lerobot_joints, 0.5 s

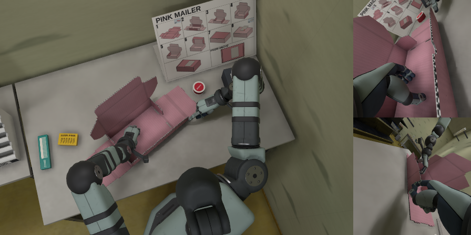R joints 117 37 -37 105 -69 -20 -98, 358 -330 827, 10 22 -97, 40 88 24, 0, tips 27 66 80, 24 93 101, 4 34 54, -9 32 50. L joints 117 -12 26 103 -2 17 -33, 453 -63 815, 0 -1 -100, -64 77 -1, 45, tips 12 -10 105, 18 -68 105, 4 -68 105, -10 -69 102. Torso joints 711. Base. Camera 75 55 2143, 24 -22 -95, -66 -75 0
{"right_j1.pos": 117.2, "right_j2.pos": 37.1, "right_j3.pos": -36.9, "right_j4.pos": 105.3, "right_j5.pos": -68.9, "right_j6.pos": -20.4, "right_j7.pos": -98.4, "right_grip.pos": 0, "right_thumb_x.pos": 27.0, "right_thumb_y.pos": 65.7, "right_thumb_z.pos": 79.6, "right_index_x.pos": 24.1, "right_index_y.pos": 92.6, "right_index_z.pos": 101.4, "right_middle_x.pos": 4.2, "right_middle_y.pos": 33.8, "right_middle_z.pos": 54.1, "right_ring_x.pos": -8.5, "right_ring_y.pos": 31.5, "right_ring_z.pos": 49.5, "left_j1.pos": 117.4, "left_j2.pos": -11.5, "left_j3.pos": 25.9, "left_j4.pos": 103.2, "left_j5.pos": -1.9, "left_j6.pos": 17.4, "left_j7.pos": -33.1, "left_grip.pos": 56, "left_thumb_x.pos": 12.3, "left_thumb_y.pos": -10.5, "left_thumb_z.pos": 104.5, "left_index_x.pos": 17.6, "left_index_y.pos": -67.9, "left_index_z.pos": 104.9, "left_middle_x.pos": 3.8, "left_middle_y.pos": -67.9, "left_middle_z.pos": 105.1, "left_ring_x.pos": -10.3, "left_ring_y.pos": -68.6, "left_ring_z.pos": 102.0, "t1.pos": 711.4, "forward.pos": 0.0, "left.pos": 0.0, "turn_left.pos": 0.0}

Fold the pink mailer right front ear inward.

{"right_j1.pos": 116.6, "right_j2.pos": 35.6, "right_j3.pos": -35.7, "right_j4.pos": 107.5, "right_j5.pos": -68.2, "right_j6.pos": -18.5, "right_j7.pos": -99.5, "right_grip.pos": 0, "right_thumb_x.pos": 27.4, "right_thumb_y.pos": 65.8, "right_thumb_z.pos": 80.1, "right_index_x.pos": 24.0, "right_index_y.pos": 92.6, "right_index_z.pos": 101.4, "right_middle_x.pos": 4.2, "right_middle_y.pos": 33.8, "right_middle_z.pos": 54.0, "right_ring_x.pos": -8.5, "right_ring_y.pos": 31.5, "right_ring_z.pos": 49.8, "left_j1.pos": 115.7, "left_j2.pos": -11.6, "left_j3.pos": 25.3, "left_j4.pos": 102.6, "left_j5.pos": -2.7, "left_j6.pos": 19.2, "left_j7.pos": -34.0, "left_grip.pos": 37, "left_thumb_x.pos": 13.5, "left_thumb_y.pos": -22.5, "left_thumb_z.pos": 103.5, "left_index_x.pos": 17.5, "left_index_y.pos": -67.3, "left_index_z.pos": 104.7, "left_middle_x.pos": 3.2, "left_middle_y.pos": -67.6, "left_middle_z.pos": 105.3, "left_ring_x.pos": -10.3, "left_ring_y.pos": -68.4, "left_ring_z.pos": 102.4, "t1.pos": 710.7, "forward.pos": 0.1, "left.pos": -0.1, "turn_left.pos": 0.0}
